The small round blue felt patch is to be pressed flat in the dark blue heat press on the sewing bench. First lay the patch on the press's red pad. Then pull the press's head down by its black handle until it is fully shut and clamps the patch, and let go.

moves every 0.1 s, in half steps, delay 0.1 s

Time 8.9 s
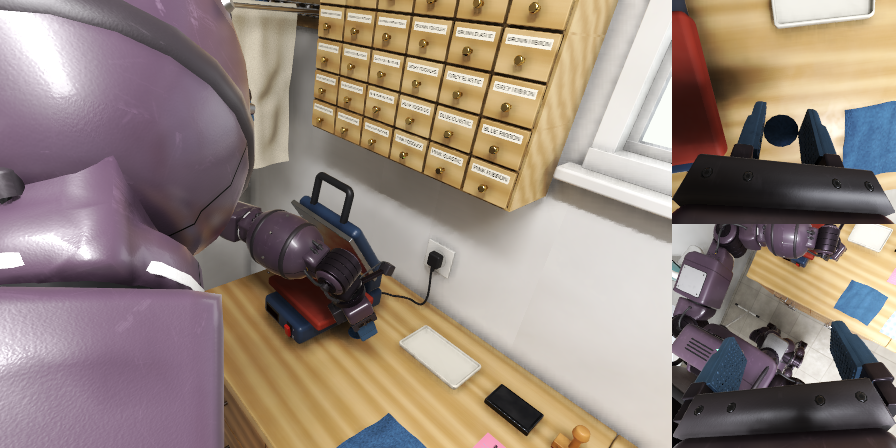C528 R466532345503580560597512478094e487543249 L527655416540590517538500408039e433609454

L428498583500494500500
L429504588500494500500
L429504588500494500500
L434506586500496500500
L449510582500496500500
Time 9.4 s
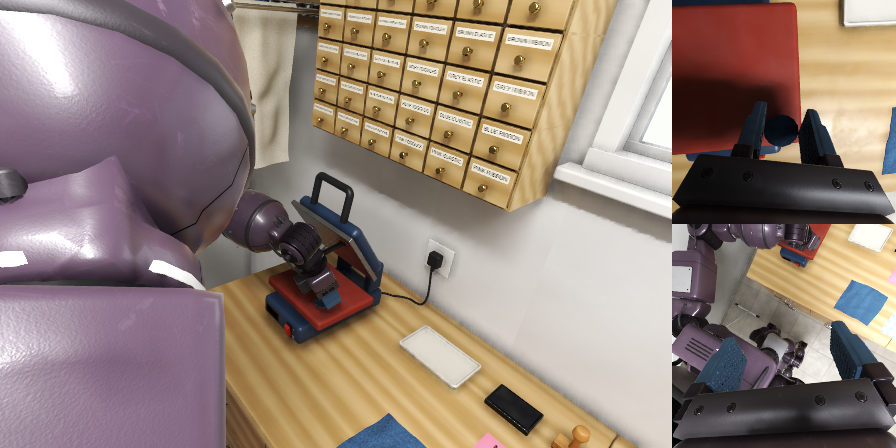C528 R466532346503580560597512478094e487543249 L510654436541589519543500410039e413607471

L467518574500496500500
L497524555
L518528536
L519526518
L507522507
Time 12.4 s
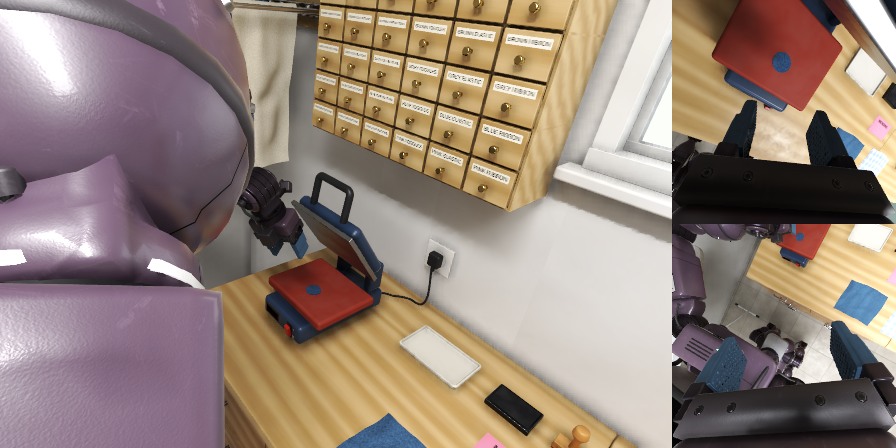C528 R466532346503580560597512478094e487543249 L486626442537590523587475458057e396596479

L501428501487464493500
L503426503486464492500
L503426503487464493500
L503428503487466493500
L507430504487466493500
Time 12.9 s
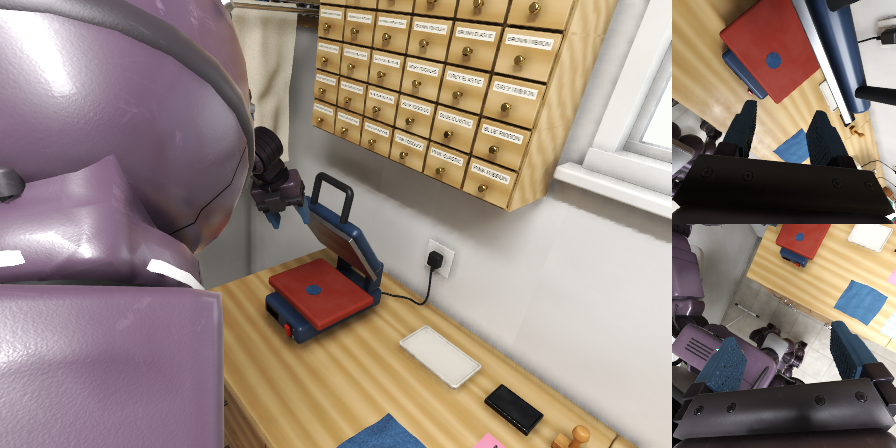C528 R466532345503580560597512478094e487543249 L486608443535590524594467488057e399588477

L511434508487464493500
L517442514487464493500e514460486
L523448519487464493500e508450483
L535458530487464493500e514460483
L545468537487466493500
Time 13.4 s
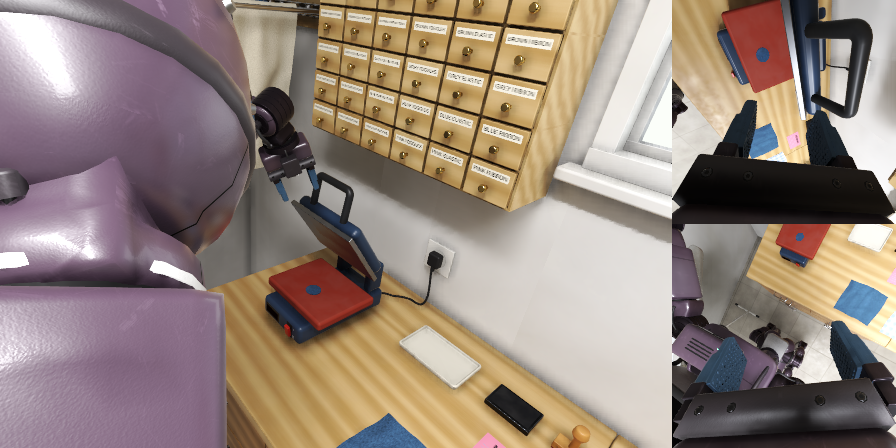C528 R466532346503580560597512478094e487543249 L490590446532592524589462526057e403578473

L555486547487466493500
L560492553489466495500
L550496543491474495500
L536496529496482496500
L517500517
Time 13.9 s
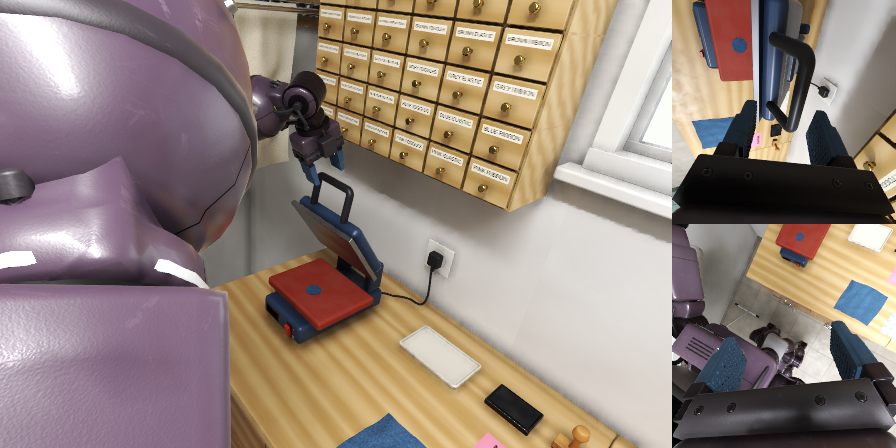C528 R466532346503580560597512478094e487543249 L503586456529593523576463554057e412575468

hold
L501500501
hold
hold
L504516504500500500487
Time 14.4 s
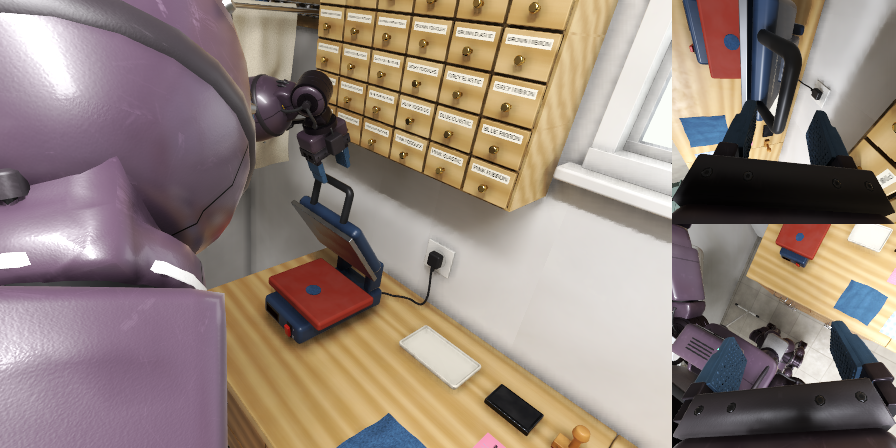C528 R466532345503580560597512478094e487543249 L506585459529593524572462558057e414575466

L510534510
L517546514
L519546515
L514540511
L509528508
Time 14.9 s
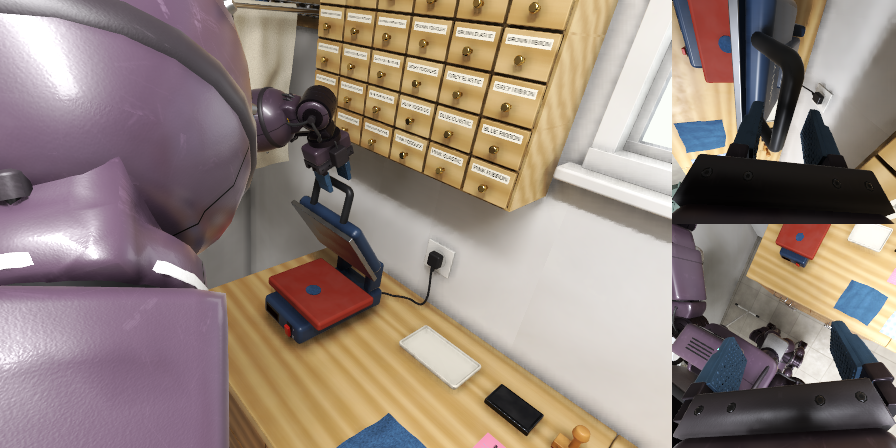C528 R466532346503580560597512478094e487543249 L509594461529593524572463558044e415579467

L506516506
hold
L500500500
L500498500500500500460
L500498500500500500460
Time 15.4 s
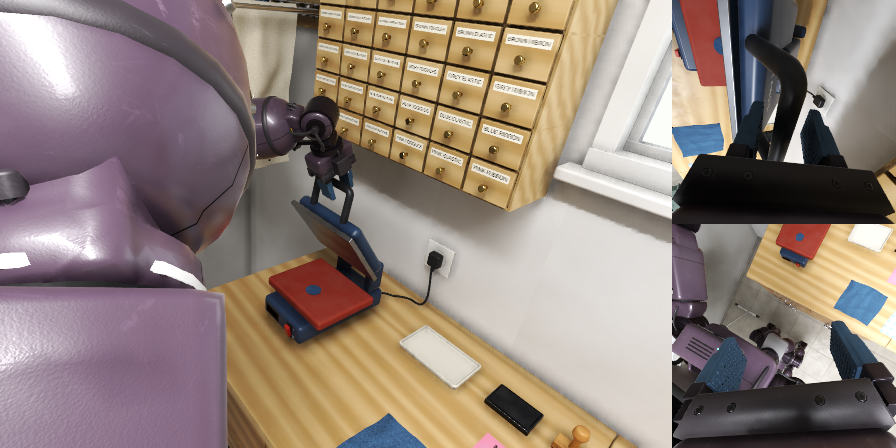C528 R466532345503580560597512478094e487543249 L510598462529593524572463558044e415581467

L500500500500500500460
L500502500500500500464
hold
hold
L497502500
L484512488501498499500
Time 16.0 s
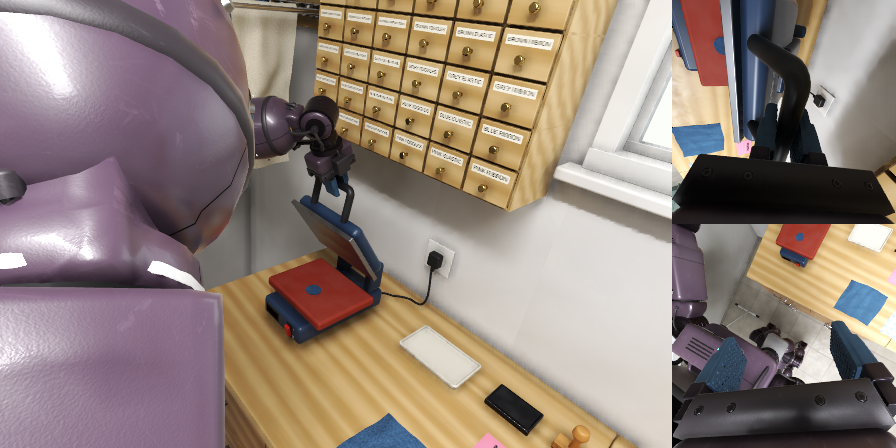C528 R466532345503580560597512478094e487543249 L510597462529593524573462558018e415581467

L467526474503498497500
L451544461501500496500
L445556456500500497500
L445564456500500497500
L447570457500500497500
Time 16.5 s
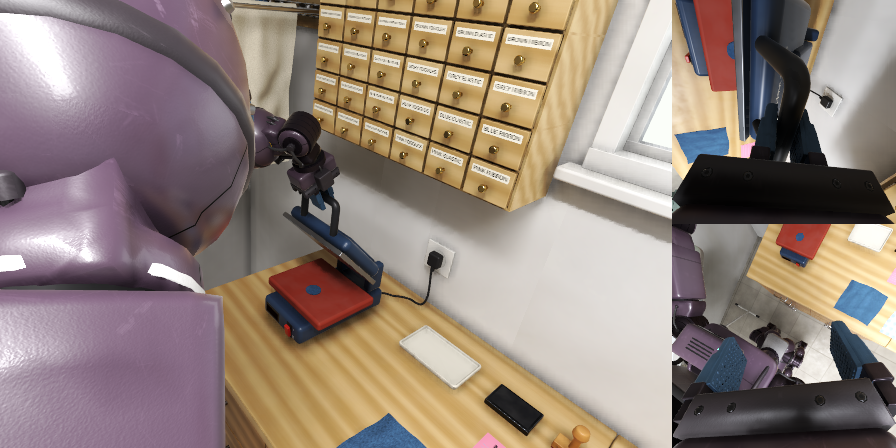C528 R466532345503580560597512478094e487543249 L501605455533590527571457556018e407585473

L451576461501500499500
L456580465501500499500
L460584470501500499500
L463588472503500497500
L468588478503500497500
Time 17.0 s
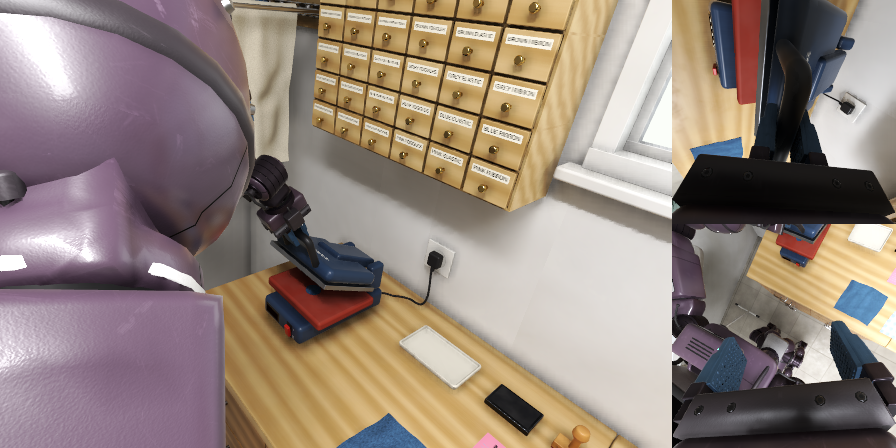C528 R466532345503580560597512478094e487543249 L490621445537588530568452555018e399594478

L474588481501500499500
L481574488503500500500
L487558493
L491542497500500503500
L494532500501500501500e497508500
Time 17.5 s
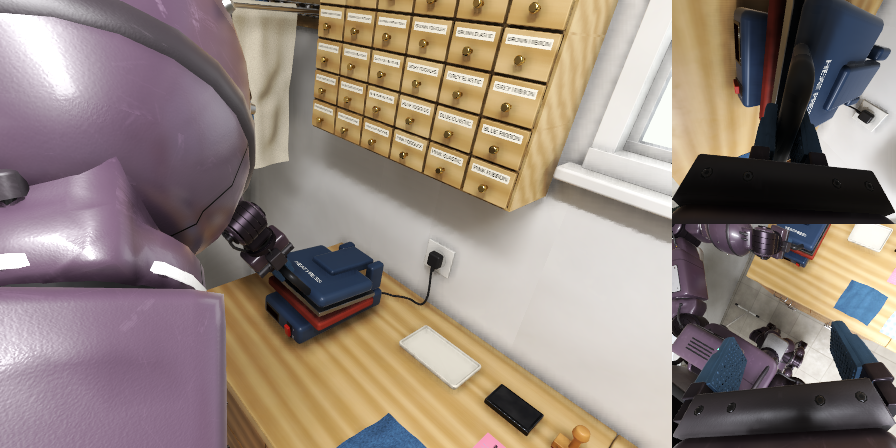C528 R466532345503580560597512478094e487543249 L482642440542585533566447553017e396604480

L494530500
L496526501
L496518501
hold
hold
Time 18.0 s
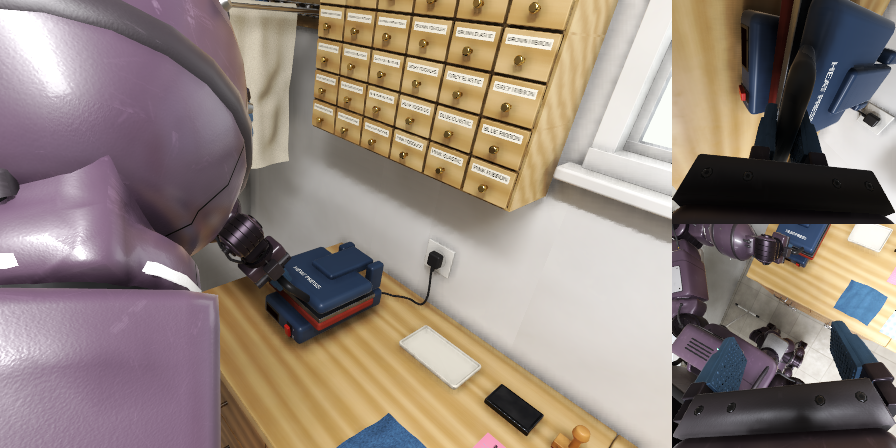C528 R466531345503580560597512478094e487543249 L482647439543584534565446553018e395606480

hold
L497516503499500504538
hold
hold
hold
L501502501500500500500
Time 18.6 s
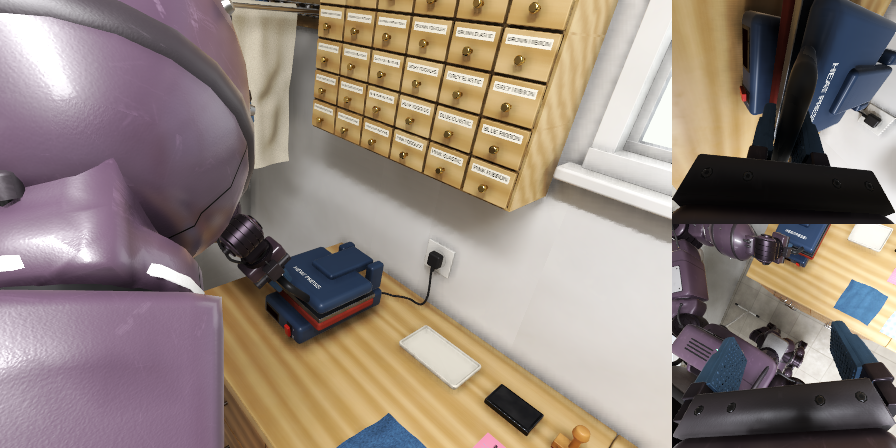C528 R466532345503580560597512478094e487543249 L481649439541585534566447553028e395606480

hold
hold
hold
L500502500
L494482494
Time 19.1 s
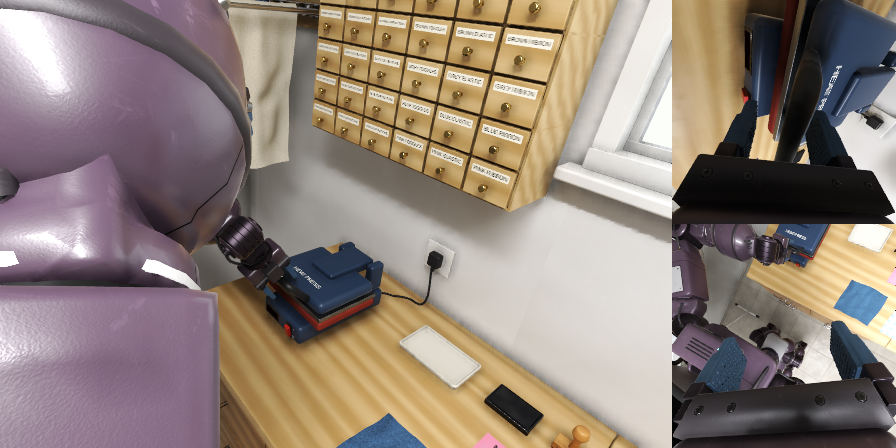C528 R466531345503580560597512478094e487543249 L481649439542585534566447553056e395606480

L487462488
L477444481499500501500
L471432475496500504500
L468420472492500509500
L467416471489500514500
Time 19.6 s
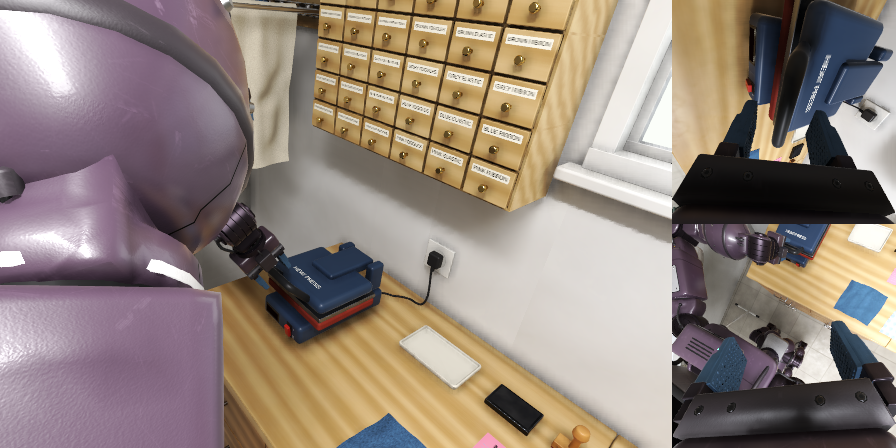C528 R466531345503580560597512478094e487543249 L477638436541585533566448554056e394601480

L468420472486500517500
L471428475485500519500e503456494
L477446481488500513500e500464494
L484462488492500509500
L493482493
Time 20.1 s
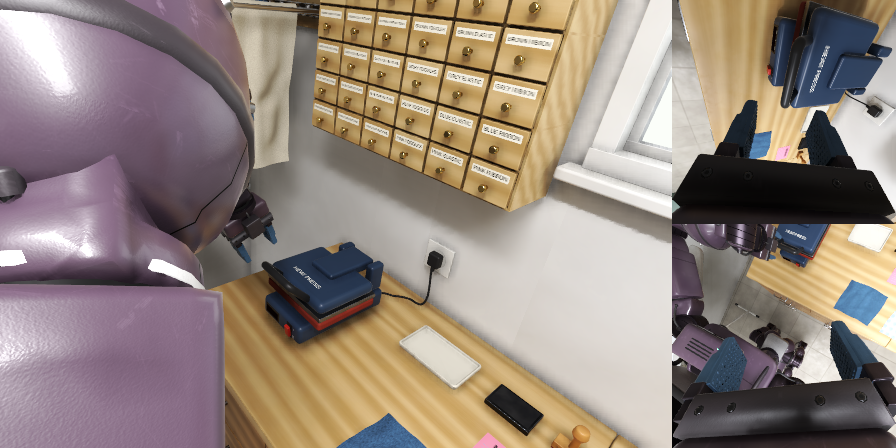C528 R466531345503580560597512478094e487543249 L469618429529593523572463558056e394589479

hold
hold
hold
hold
hold
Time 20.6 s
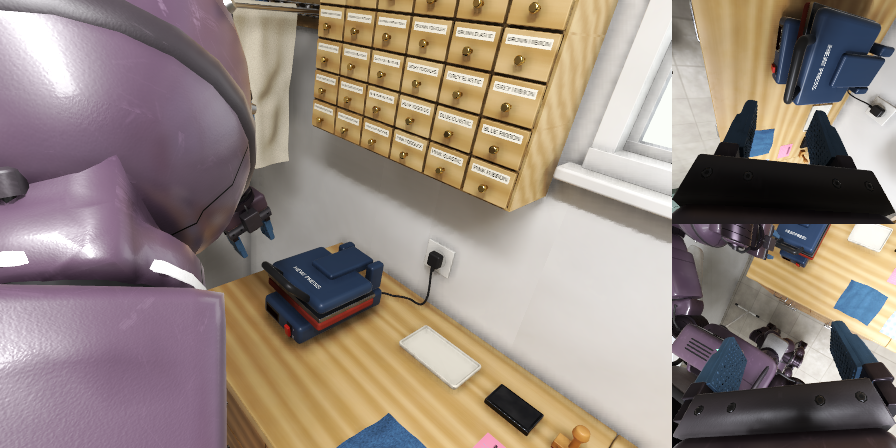C528 R466532345503580560597512478094e487543249 L468616428527594522573465559056e395588479

hold
hold
hold
hold
hold
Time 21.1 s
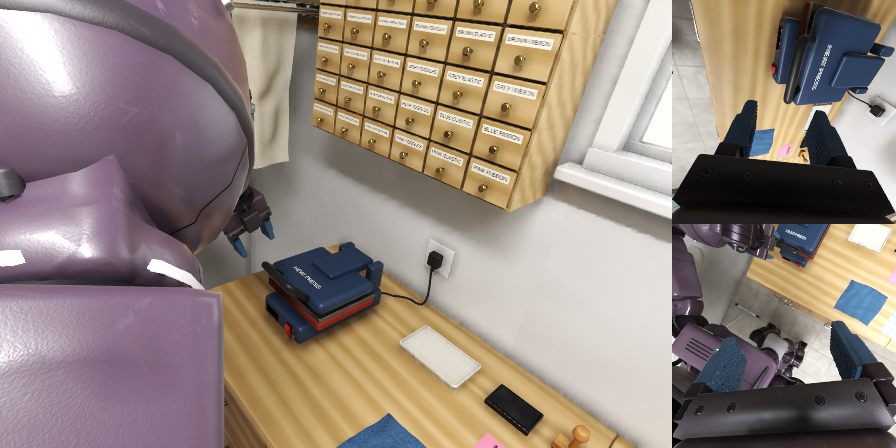C528 R466532345503580560597512478094e487543249 L468616428527594522573465559056e395588479

hold
hold
hold
hold
hold
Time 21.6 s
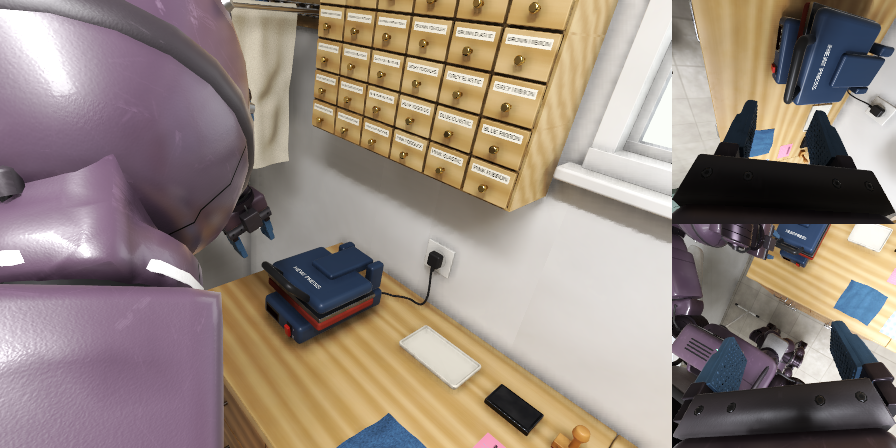C528 R466532345503580560597512478094e487543249 L468616428527594522573465559056e395588479

done
